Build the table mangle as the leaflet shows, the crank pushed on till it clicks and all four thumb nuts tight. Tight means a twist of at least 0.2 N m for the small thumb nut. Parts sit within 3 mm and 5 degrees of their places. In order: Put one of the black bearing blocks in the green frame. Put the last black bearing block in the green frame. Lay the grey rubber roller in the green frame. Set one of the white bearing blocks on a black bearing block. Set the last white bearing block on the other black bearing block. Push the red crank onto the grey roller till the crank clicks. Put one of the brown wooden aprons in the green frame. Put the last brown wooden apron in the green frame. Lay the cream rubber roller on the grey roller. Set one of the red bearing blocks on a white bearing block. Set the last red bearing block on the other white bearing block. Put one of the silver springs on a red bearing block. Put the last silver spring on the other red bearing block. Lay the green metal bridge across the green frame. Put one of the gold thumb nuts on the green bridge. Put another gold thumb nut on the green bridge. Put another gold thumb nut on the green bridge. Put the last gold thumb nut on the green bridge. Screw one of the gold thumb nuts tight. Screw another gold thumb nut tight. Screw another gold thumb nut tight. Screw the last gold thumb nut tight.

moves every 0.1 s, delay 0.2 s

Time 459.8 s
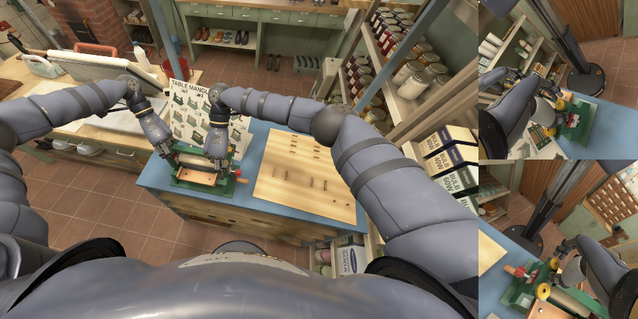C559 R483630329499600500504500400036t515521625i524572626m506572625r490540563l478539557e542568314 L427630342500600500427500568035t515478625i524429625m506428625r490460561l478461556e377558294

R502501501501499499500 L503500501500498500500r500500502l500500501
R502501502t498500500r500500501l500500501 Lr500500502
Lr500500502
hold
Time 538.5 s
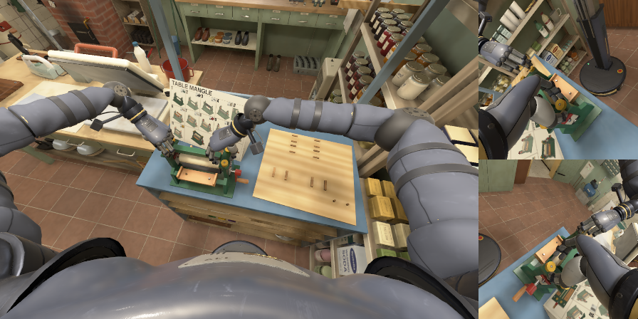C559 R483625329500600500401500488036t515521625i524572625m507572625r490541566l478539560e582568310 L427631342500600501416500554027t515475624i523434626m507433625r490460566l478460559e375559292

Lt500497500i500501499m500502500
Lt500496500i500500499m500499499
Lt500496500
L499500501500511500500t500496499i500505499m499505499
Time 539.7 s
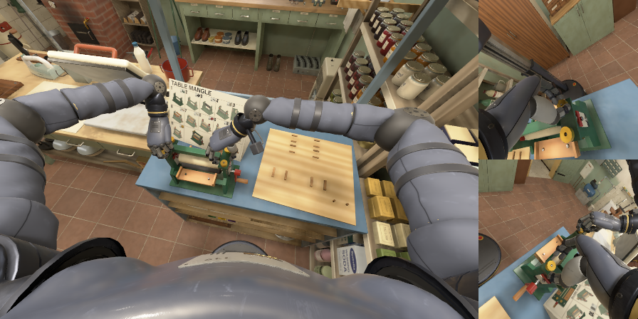C559 R483625329500600500401500488036t515521625i524572625m507572625r490541566l478539559e581568310 L427631342502600500525500597008t530463622i523438625m504443624r490460561l479460555e390558308

L496499502501522502500t488475489m501512494r500499497l500500498
hold
L494499503500501500500t486480491i495523492m501512493r500499498l500499498
L495500503
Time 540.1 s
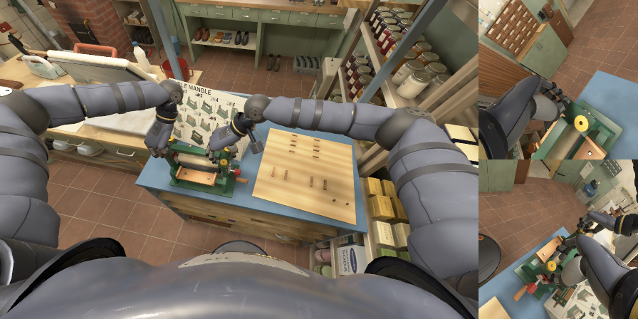C559 R483624329500600500401500488036t515521625i524572625m507572625r490541566l478539559e581568310 L428630342500600500561500579000t535455618i526437626m504447623r490459558l479460553e392555311

Lt486479491i495524492m501512493r499499499
Lt486482493i495521492m499510494
Lt483494499i496510496m499500497r500500503l500500502
Lt479514505i496495499m500487501r500501504l500501503
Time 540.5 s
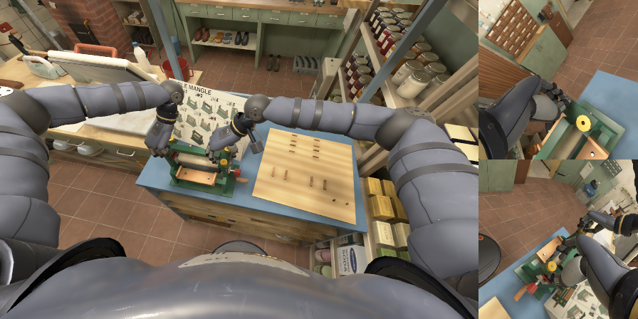C558 R483624329500600501401500488036t515521625i524572625m507572625r490541566l478539559e581568311 L428630341501600499562500579000t538456619i528439626m507449624r490458557l478459551e392555311

Lt479523505i500490499m500481501r500501508l500502505
Lt477528506i500490499m501478502l500501503
Lt474532506i499492499m502477502
Lt482522501i499497500m501490501r500500502l501500502
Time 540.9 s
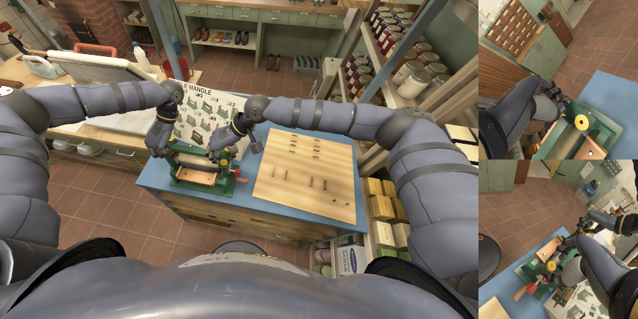C559 R483624329500600500401500488036t515521625i524572625m507572625r490541566l478539559e581568310 L427629342500600500561500579021t525468623i524430625m506434624r490460564l478461556e392555310

Lt497503500i499500500m500500501
L502499499500498500500t501498500m500504500
L504498499500494500500t502495500i500501500l500500502
L503498500500482500500t502496500
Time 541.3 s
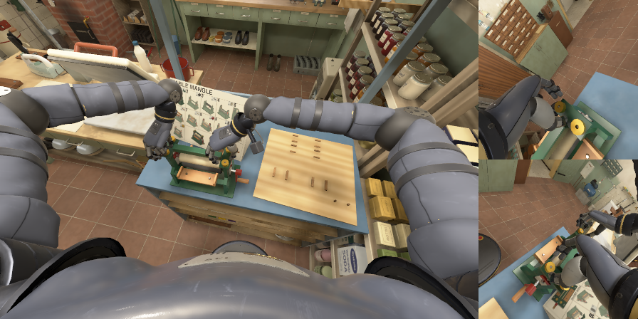C559 R484624329500600500401500488036t515521625i524572625m507572625r490541566l478539559e582568310 L427630342501600500560500580042t512483624i523427625m507426626r490460566l479461558e393555310

R500500500 L500499500500464500500t502497500m500501500
L497500500500451500500e490505492
L498500500500447500500
L499500499500447500500
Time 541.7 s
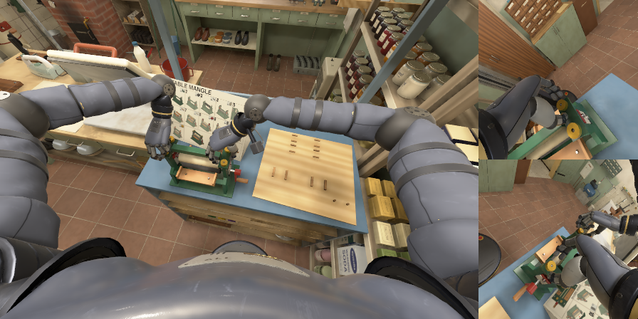C559 R483625329500600500401500488036t515521625i524572625m507572625r490541566l478539559e582568310 L427630342500600500515500599036t515479624i523428625m507428625r490460566l478461559e390557308

L500501499500447500500e476503477
L501501499501457499500
L500500499501479499500
L500500500
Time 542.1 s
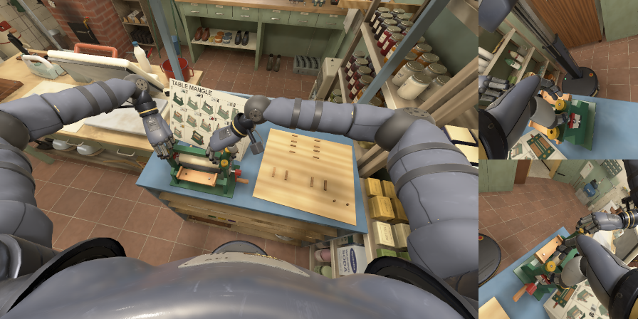C559 R484625329500600500401500488036t515521625i524572625m507572625r490541566l478539559e582568310 L427631342500600500443500582036t515479624i523428625m507428625r490460566l478461559e381559300

hold
L501500501500500500500
Lt500496500i500504500m500505500
hold
